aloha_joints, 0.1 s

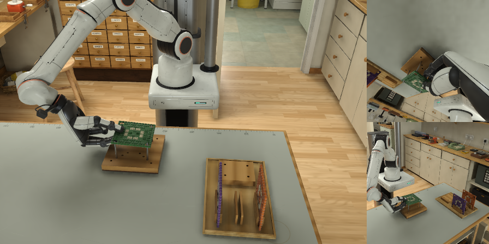R joints 43 41 85 -6 112 -2, 516 -177 90, -6 99 -10, -1 -10 -99, 2, tips 21 54 176, 34 77 178, 9 77 178, -15 61 80, -31 59 73. Torso joints 455. Base. Camera 1461 37 772, -83 0 -56, 0 100 1
[0.748, 0.717, 1.490, -0.113, 1.952, -0.035, 0.01, 0.021, 0.054, 0.176, 0.034, 0.077, 0.178, 0.009, 0.077, 0.178, -0.015, 0.061, 0.080, -0.031, 0.059, 0.073, 0.455, 0.000, 0.000, 0.000]

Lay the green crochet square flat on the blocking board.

[0.749, 0.720, 1.492, -0.110, 1.944, -0.034, 0.00, 0.024, 0.072, 0.170, 0.031, 0.066, 0.174, 0.008, 0.069, 0.173, -0.015, 0.062, 0.079, -0.031, 0.059, 0.073, 0.455, 0.000, 0.000, 0.000]
